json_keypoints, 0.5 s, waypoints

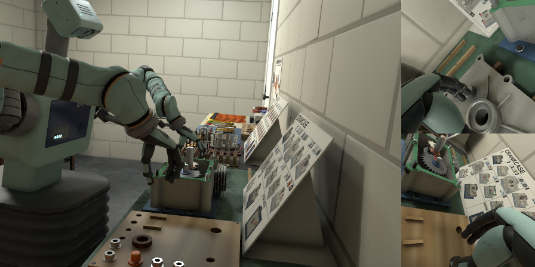R 482 -217 1015, 1 0 -100, 59 80 0, 30, tips 13 18 104, 17 60 105, 3 61 105. L 376 331 920, 0 0 -100, -99 -15 0, 68, tips 13 1 104, 20 -79 105, 5 -80 105. Camera 741 -872 1241, -26 95 -18, 96 28 6
{"right": {"points": [481.2, -217.1, 1135.0, 467.1, -237.0, 1014.9, 496.6, -197.0, 1015.1], "thumb": [12.6, 18.1, 104.3], "index": [17.3, 60.2, 105.0], "middle": [3.1, 60.7, 105.3]}, "left": {"points": [376.0, 330.6, 1039.5, 332.7, 323.9, 919.5, 419.6, 337.3, 919.6], "thumb": [12.8, 1.1, 104.5], "index": [20.1, -79.2, 104.8], "middle": [5.2, -79.5, 105.2]}}

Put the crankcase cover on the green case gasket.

{"right": {"points": [481.6, -217.4, 1134.8, 467.5, -237.1, 1014.7, 496.8, -197.3, 1014.9], "thumb": [12.8, 18.4, 104.3], "middle": [3.2, 60.7, 105.2]}, "left": {"points": [376.1, 329.6, 1019.5, 332.7, 322.8, 899.6, 419.5, 336.8, 899.5], "thumb": [13.0, 1.5, 104.0], "middle": [5.4, -79.9, 106.0]}}
